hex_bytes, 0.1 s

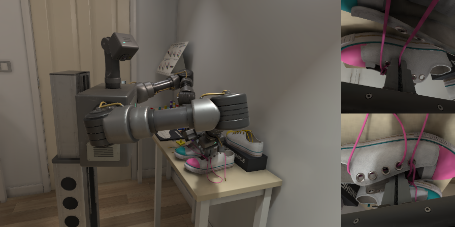R 194 435 943, -1 90 43, -87 20 -44, 2. L 176 434 978, 42 78 -46, 88 -21 43, 3. Base. Camera 507, 1 25 97, 100 -4 0

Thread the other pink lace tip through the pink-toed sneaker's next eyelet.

8027FE805800800800F2A800800800800800800D51800800800
